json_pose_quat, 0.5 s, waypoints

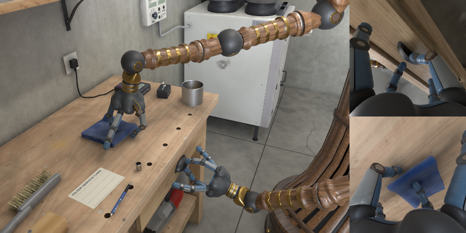R 993 -211 183, 20 -4 -98, 77 -62 18, 47, tips 0 -33 178, 146 0 157, 0 34 179, -146 0 158. L 778 -87 43, 67 -67 31, 22 -22 -95, 19, tips 0 20 179, 120 0 175, 0 -19 179, -119 0 175. Camera 1122 749 820, -28 -81 -52, -94 34 -2
{"right": {"position": [0.993, -0.211, 0.183], "rotation": [0.060, 0.895, 0.435, 0.082], "gripper": 0.047, "thumb": [0.000, -0.033, 0.178], "index": [0.146, 0.000, 0.157], "middle": [0.000, 0.034, 0.179], "ring": [-0.146, 0.000, 0.158]}, "left": {"position": [0.778, -0.087, 0.043], "rotation": [0.310, -0.225, 0.542, -0.748], "gripper": 0.019, "thumb": [0.000, 0.020, 0.179], "index": [0.120, 0.000, 0.175], "middle": [0.000, -0.019, 0.179], "ring": [-0.119, 0.000, 0.175]}}

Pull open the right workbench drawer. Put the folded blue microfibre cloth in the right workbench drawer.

{"right": {"position": [0.993, -0.211, 0.178], "rotation": [0.063, 0.895, 0.434, 0.081], "gripper": 0.057, "thumb": [0.000, -0.042, 0.182], "index": [0.145, 0.000, 0.158], "middle": [-0.001, 0.035, 0.180], "ring": [-0.145, 0.000, 0.158]}, "left": {"position": [0.707, -0.014, 0.043], "rotation": [0.308, -0.223, 0.542, -0.749], "gripper": 0.005, "thumb": [0.000, -0.008, 0.160], "index": [0.117, 0.000, 0.176], "middle": [0.000, 0.019, 0.150], "ring": [-0.116, 0.000, 0.176]}}
